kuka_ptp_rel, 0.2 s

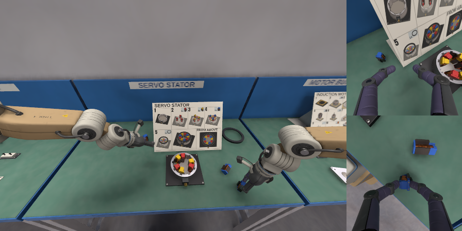R joints 100 54 -126 119 -55 -10 -167, 329 -324 57, 8 9 -99, 73 -68 0, 19, tips 0 -18 145, 0 18 146. L joints 98 30 -114 107 -37 -28 -142, 506 118 151, 57 -33 -75, -50 -87 0, 38, tips 0 27 146, 0 -27 147. Torso joints 549. Base. Head -1 37. Camera 106 -3 613, 80 -2 -60, -2 -100 0

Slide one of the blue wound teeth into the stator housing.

R: GRIP(1.9)
R: SET_thumb({thumb_x 0.0, thumb_y 17.9, thumb_z -11.3})
R: SET_index({index_x 0.0, index_y -24.4, index_z -19.1})
L: GRIP(38.1)
